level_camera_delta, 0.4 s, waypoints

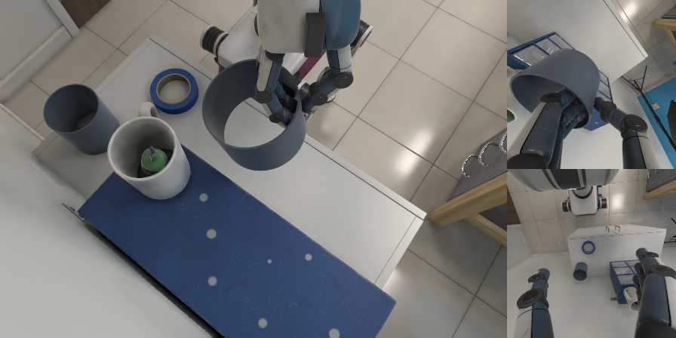R -89 191 554, 0 100 0, 80 0 -60, 126, tips 0 -75 145, 23 74 147, 0 74 147, -23 74 147. L 44 374 210, 0 95 -30, 100 1 2, 0, tips 0 11 143, 23 -8 147, 0 -5 145, -23 -10 147. Camera 776, -2 95 32, 100 2 0

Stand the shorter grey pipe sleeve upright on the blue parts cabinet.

R500500500 L490490410499492500500t500483492i500516492m500508496r500512495
